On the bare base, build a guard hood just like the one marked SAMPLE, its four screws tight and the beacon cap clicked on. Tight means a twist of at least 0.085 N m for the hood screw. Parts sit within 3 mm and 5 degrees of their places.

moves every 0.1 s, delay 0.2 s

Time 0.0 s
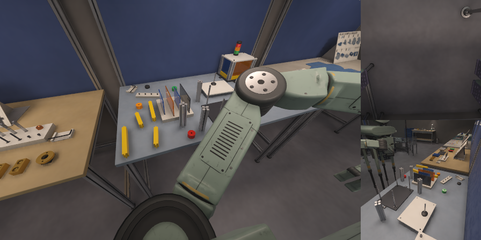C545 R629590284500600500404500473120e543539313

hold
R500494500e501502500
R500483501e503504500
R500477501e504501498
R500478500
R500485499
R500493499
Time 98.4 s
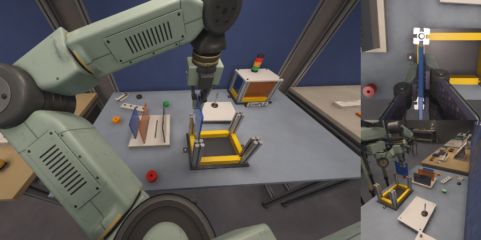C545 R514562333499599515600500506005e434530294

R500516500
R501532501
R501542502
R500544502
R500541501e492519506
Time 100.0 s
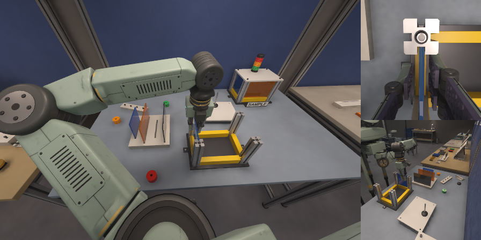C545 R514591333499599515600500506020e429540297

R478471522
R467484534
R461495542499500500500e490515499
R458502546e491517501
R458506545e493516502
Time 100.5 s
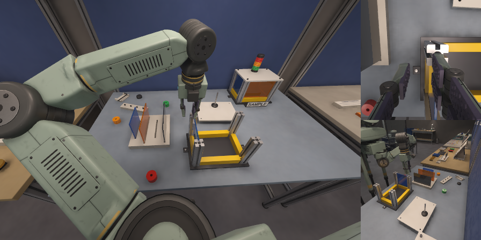C545 R506576342499599515600500506028e428538293

R457510543
R457513542
R468518533
R482520520
R493513509
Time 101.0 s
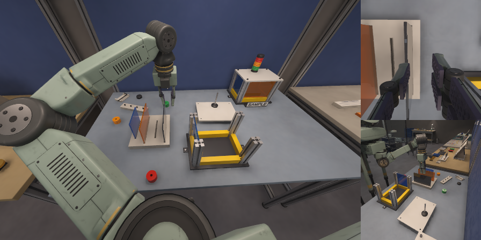C545 R483579365500599513600500506028e424547295

hold
R500501500
hold
R500503500
R501516499
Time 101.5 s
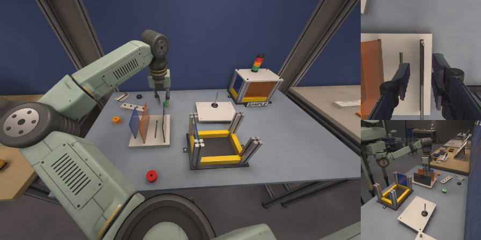C545 R478585370499599514600500506028e423550295

R502529499
R502533499
R501527500
R501515499
hold
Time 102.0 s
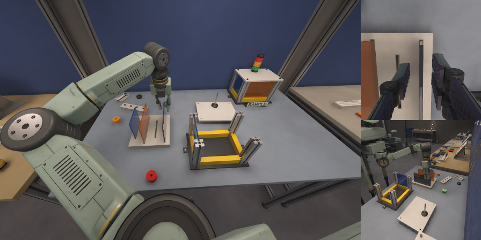C545 R479595370499599514600500506028e422555295

hold
R500500500500500500472
hold
hold
hold
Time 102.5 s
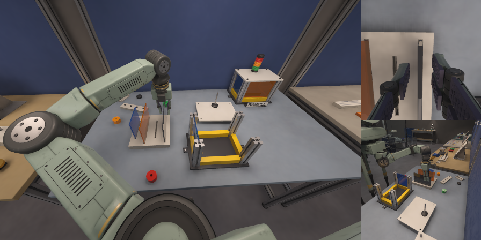C545 R479599370499599514600500506027e421557295

hold
hold
hold
hold
R500498500
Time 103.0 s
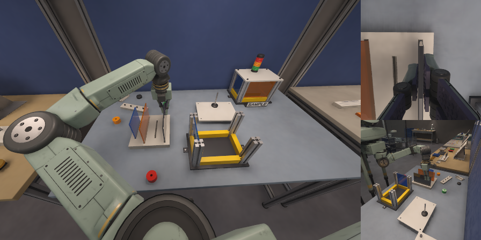C545 R479599370499599514600500506005e421557295

R500489500
R499479500
R500473500
R500472501
R500483500
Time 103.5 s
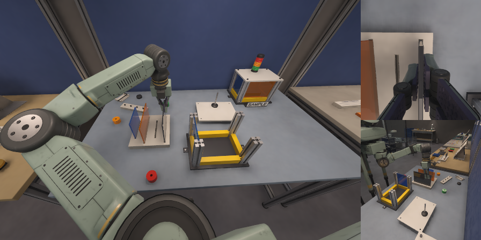C545 R479593370499599514600500506005e421555295

R500494500
hold
hold
R512488496500508500500
R525475491499517500500
R535465487499523500500e514490514
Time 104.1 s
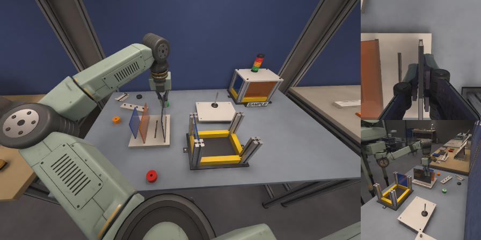C545 R479587370499599514600500506005e423551295

R540462486500525500500
R543460487500527500500
R544460488500528500500
R546463488499529499500
R548468487499530499500
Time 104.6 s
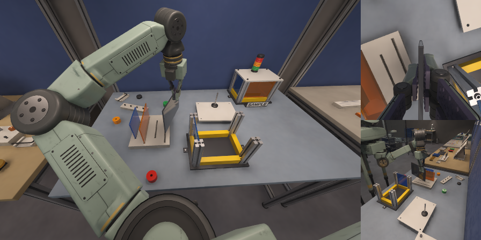C545 R497570364504599514594501466005e431545302

R552475484500532500500
R554483482500532500500
R557491481500534499500
R555499482500533499500
R555504482500532500500
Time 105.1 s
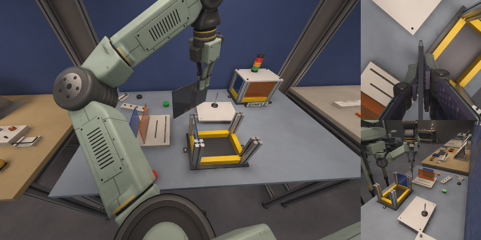C545 R524554356511599508560500420005e448538313

R552505483500529500500
R536509488500521499500e527509516
R519511493500512499500
R506508498500505500500
hold
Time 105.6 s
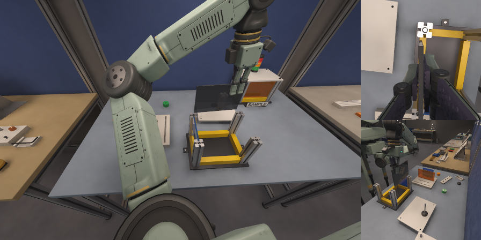C545 R550556347514599501511500401005e466540324

R500500500
hold
hold
R499500500500500498500
R498501500500500497500
R498503500
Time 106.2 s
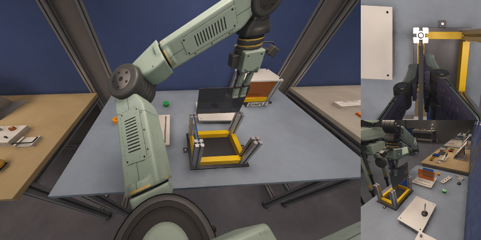C545 R552558347514599501506500400005e467542325

R499504500
R499503500
R498502500
R499503500500500501500
R502504500500500503500
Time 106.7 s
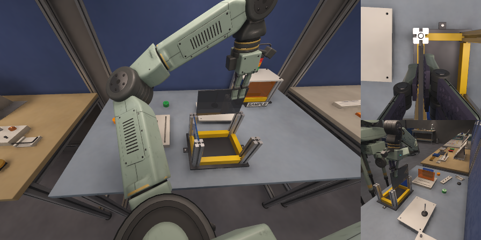C545 R551560347517599501506500400005e465544325

R502503500
R501501500
hold
hold
R500516500
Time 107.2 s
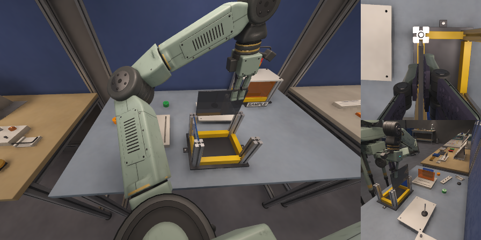C545 R551561347514599501506500400005e466544326

R500532499
R500544499e488515501
R500545498e485509497
R499541498e488510498
R499534500
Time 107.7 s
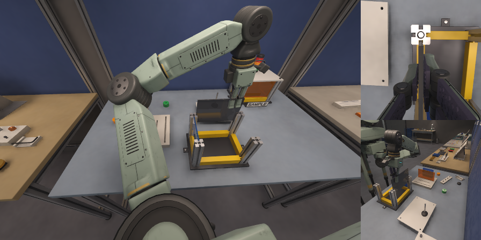C545 R552570347514599501506500400005e462548326

R500527501
R500519501499500500514
R500509500
hold
hold
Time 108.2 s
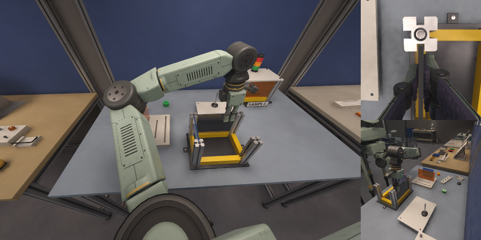C545 R552590347515599500506499400006e458554326

R500500500
hold
hold
hold
R500483500
R497468501500499500508
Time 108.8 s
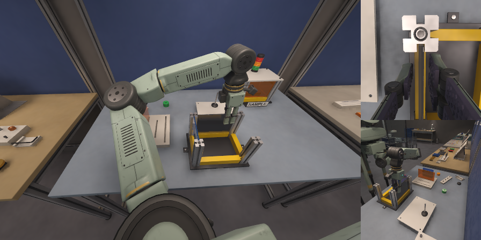C545 R552591347514599500506499400020e458555326

R482465505501491500500
R464472510500483501500
R451478512500477501500
R447482512500475500500
R445484512500474500500
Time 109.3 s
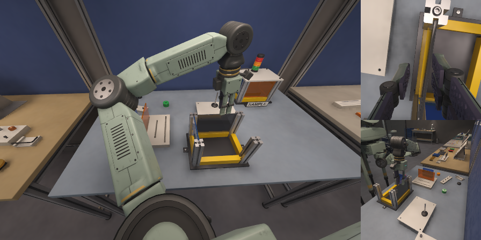C545 R541576349514599503523500403028e454548322

R445484512500475500500
R444487512500474501500
R444491513500474501500
R442497513500473501500
R442504513500474500500e476504474
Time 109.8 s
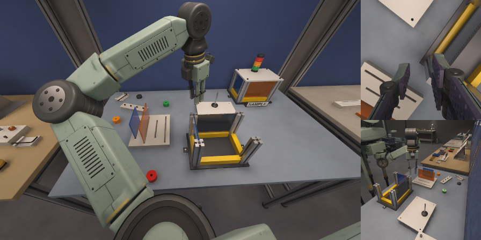C545 R512568356511599509565500424028e436543307

R441510514500473500500e477507475
R443515514500474501500e480508477
R445516513500474501500
R445516513500474501500
R444517513500474501500
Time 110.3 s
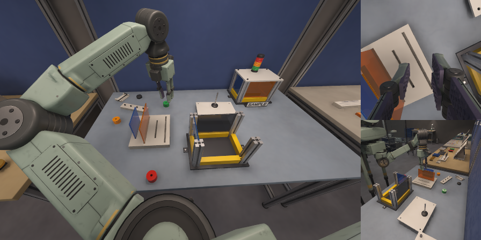C545 R481573363505599513593500464028e424546293

R447518513500476500500
R462520510500483500500
R478521506500490501500
R491514503501495501500
hold
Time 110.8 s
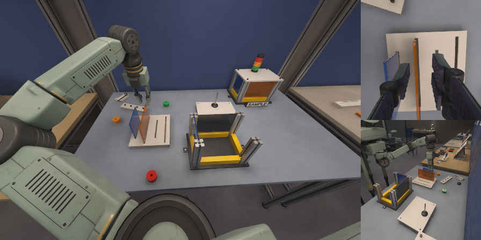C545 R456583369500599513600499503028e417549284

hold
hold
R500515499
R500530499
R500534500
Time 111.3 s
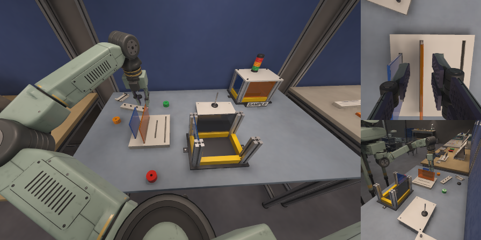C545 R454585369499599514600500506028e416551283

R500527500
R500515500
R500505500
hold
R500500500500500500472
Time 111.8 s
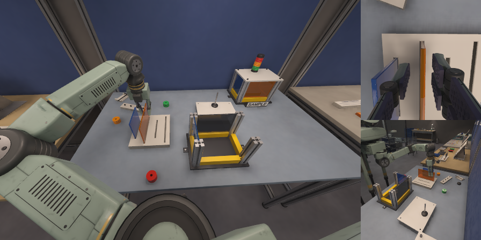C545 R454599369499599514600500506028e414557282

R500500500
hold
hold
hold
hold
